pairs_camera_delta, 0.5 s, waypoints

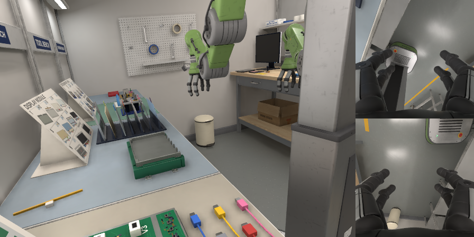R 571 -159 1070, 10 95 30, -86 24 -46, 90, tips 18 -56 147, 18 50 147, -18 50 147, -18 -50 147. L 115 -143 1095, 15 94 30, 61 -33 72, 90, tips 18 56 147, 18 -50 147, -18 -50 147, -18 50 147. Base. Camera 371, -10 -95 -30

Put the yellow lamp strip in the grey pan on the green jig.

R: position x=+0 y=+0 z=+0 rotation rx=+0.1 ry=+0.0 rz=+0.0 grip=-37 thumb thumb_x=+0 thumb_y=+17 thumb_z=+0 index index_x=+0 index_y=-22 index_z=+0 middle middle_x=+0 middle_y=-22 middle_z=+0 ring ring_x=+0 ring_y=+22 ring_z=+0 | L: position x=-101 y=+4 z=-37 rotation rx=-3.0 ry=-19.7 rz=-8.5 grip=-37 thumb thumb_x=+0 thumb_y=-17 thumb_z=+0 index index_x=+0 index_y=+22 index_z=+0 middle middle_x=+0 middle_y=+22 middle_z=+0 ring ring_x=+0 ring_y=-22 ring_z=+0 | base forward=+0 left=+0 turn_left=+0.0
